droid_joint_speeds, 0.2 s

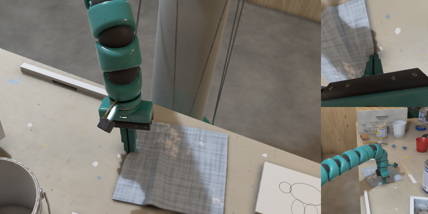R joints 25 30 -33 -1 3 -26 27, 690 113 17, 8 15 -99, 23 -96 -13, 2. Torso joints 756. Camera 1214 348 745, -66 -22 -72, -39 92 8

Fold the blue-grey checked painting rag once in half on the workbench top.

[0.00, 0.00, 0.00, 0.00, 0.00, 0.00, 0.00, 1.00, -0.001]
